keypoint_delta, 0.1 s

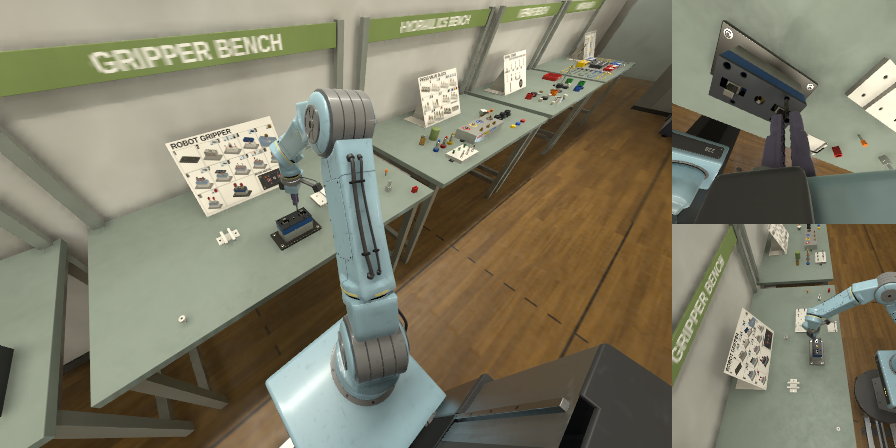R -145 529 607, 0 100 0, 12 0 99, 6. Base. Camera 664, 0 73 68, 100 0 0

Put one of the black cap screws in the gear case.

R500502501501501505499501493
